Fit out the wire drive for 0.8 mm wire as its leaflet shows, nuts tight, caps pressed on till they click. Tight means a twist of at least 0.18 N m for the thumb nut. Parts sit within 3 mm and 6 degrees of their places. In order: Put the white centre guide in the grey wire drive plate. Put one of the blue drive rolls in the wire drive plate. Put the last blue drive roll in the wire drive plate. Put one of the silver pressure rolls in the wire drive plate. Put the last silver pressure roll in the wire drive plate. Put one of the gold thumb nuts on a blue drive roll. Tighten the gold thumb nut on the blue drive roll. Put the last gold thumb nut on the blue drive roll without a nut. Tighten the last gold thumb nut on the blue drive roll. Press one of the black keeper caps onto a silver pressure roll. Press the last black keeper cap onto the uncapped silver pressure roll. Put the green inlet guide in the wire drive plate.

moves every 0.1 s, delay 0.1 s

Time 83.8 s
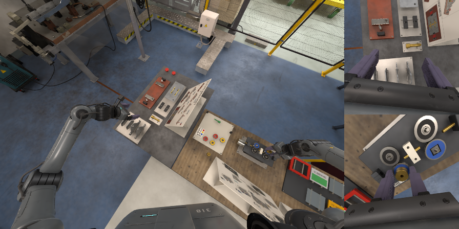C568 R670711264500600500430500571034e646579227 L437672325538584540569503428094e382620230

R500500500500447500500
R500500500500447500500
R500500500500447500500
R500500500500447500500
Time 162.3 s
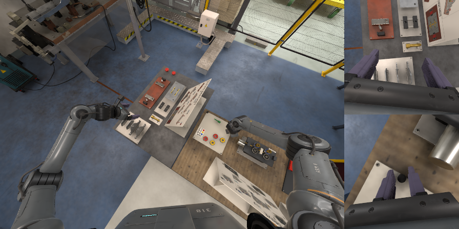C568 R622730302542591506514500401025e621608259 L437672325538584540569503428094e382620230

hold
hold
hold
R500490500
R501478499500499500500e512484499
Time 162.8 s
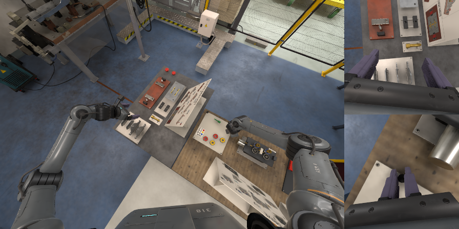C568 R622730302542591506514500401017e621608259 L437672325538584540569503428094e382620230

R506466496500496500500
R510460491499494501500
R517460483499492501500
R522462477500491501500
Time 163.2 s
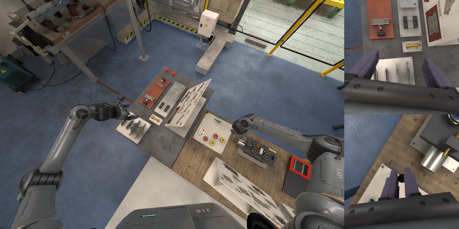C568 R626712298541591509523500403017e633594252 L437672325538583540569503428094e382620230

R527467472500490501500
R530473470500490500500
R532478468500489500500
R533482466500489500500
